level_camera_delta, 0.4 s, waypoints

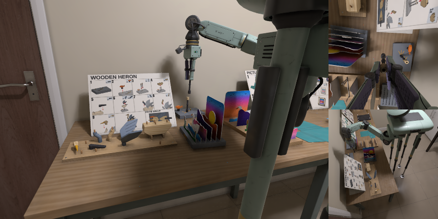R 136 109 897, -1 100 -1, -33 0 94, 12. Base. Camera 364, 0 31 95, 100 -1 0

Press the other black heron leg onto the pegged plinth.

R540549599501499499494
